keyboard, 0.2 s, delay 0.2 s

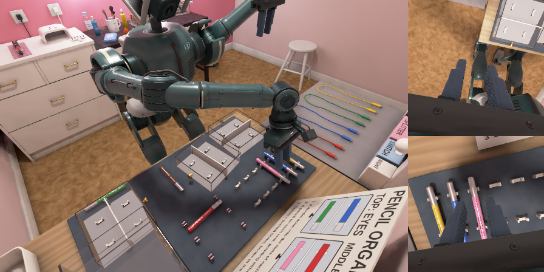R 220 497 393, 17 97 -20, -75 0 -66, 28. L 192 244 742, 0 100 0, -76 0 -65, 28. Base. Camera 599, -2 70 71, 100 3 0

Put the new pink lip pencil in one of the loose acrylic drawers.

R> a3 f25 w6
